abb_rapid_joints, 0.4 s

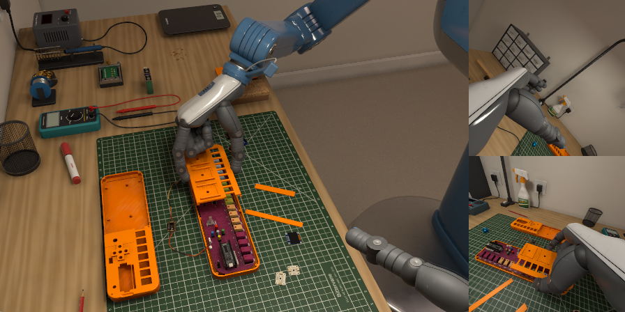R joints 33 25 -44 113 26 -74 62, 705 16 65, 1 44 -90, 100 1 2, 57, tips 21 14 176, 22 120 178, 9 64 89, -14 60 80, -31 60 72. L joints -3 23 35 128 56 -57 68, 656 472 297, 70 -70 -16, -70 -71 3, 136, tips 21 15 175, 30 -148 177, 6 -149 178, -18 -150 173, -40 -147 146. Torso joints 362. Camera 831 714 764, -18 -71 -68, -97 25 0
T_ROB_R: MoveAbsJ [32.9,25.0,-43.8,113.3,26.1,-74.2,62.3], vmax, fine, tool0;
T_ROB_R: g_MoveTo 56.9;
T_ROB_R: Set_thumb [21.3,13.9,176.4];
T_ROB_R: Set_index [21.6,120.4,177.9];
T_ROB_R: Set_middle [8.8,63.7,89.5];
T_ROB_R: Set_ring [-14.5,60.0,79.9];
T_ROB_R: Set_little [-31.1,59.6,72.3];
T_ROB_L: MoveAbsJ [-2.9,23.3,34.8,127.8,55.8,-56.5,67.6], vmax, fine, tool0;
T_ROB_L: g_MoveTo 136.3;
T_ROB_L: Set_thumb [21.3,15.4,175.3];
T_ROB_L: Set_index [29.9,-148.4,177.0];
T_ROB_L: Set_middle [5.6,-149.0,177.9];
T_ROB_L: Set_ring [-17.8,-149.9,172.6];
T_ROB_L: Set_little [-39.9,-147.0,145.9];
Set_torso [362.3];

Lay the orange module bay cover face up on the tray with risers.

T_ROB_R: MoveAbsJ [37.3,23.3,-43.7,105.6,29.1,-71.6,59.3], vmax, fine, tool0;
T_ROB_R: g_MoveTo 41.9;
T_ROB_R: Set_thumb [21.6,26.4,176.0];
T_ROB_R: Set_index [22.3,108.6,177.5];
T_ROB_R: Set_middle [8.8,63.8,89.5];
T_ROB_R: Set_ring [-14.8,60.4,79.8];
T_ROB_R: Set_little [-30.5,59.6,72.1];
